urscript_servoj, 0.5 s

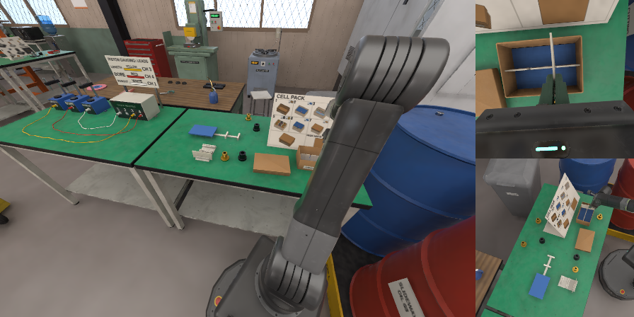R joints -10 32 81 6 50 -18, 619 55 121, 28 14 -95, 43 -90 0, 2. Torso joints 405. Base. Camera -102 50 602, 59 44 -68, 60 -80 0
servoj([-0.1803, 0.5536, 1.4193, 0.1093, 0.8684, -0.3174])
rq_move(250)
set_torso([0.405])
set_base([0.000, 0.000, 0.0000])

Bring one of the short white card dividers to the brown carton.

servoj([-0.1805, 0.5730, 1.4619, 0.1213, 0.7763, -0.3327])
rq_move(255)
